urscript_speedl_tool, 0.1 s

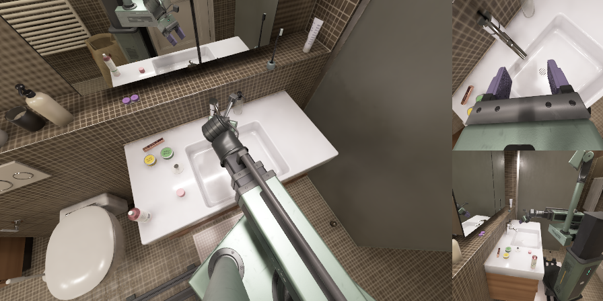R -3 528 396, 13 75 65, 97 4 -25, 66. Base. Camera 1539, 0 88 47, 100 0 0

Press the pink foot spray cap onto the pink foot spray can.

speedl(in_tool([-0.194, -0.109, -0.151, -0.05, -0.10, -0.09]), a=5)
rq_move(76)
set_base([0.000, 0.000, 0.00])
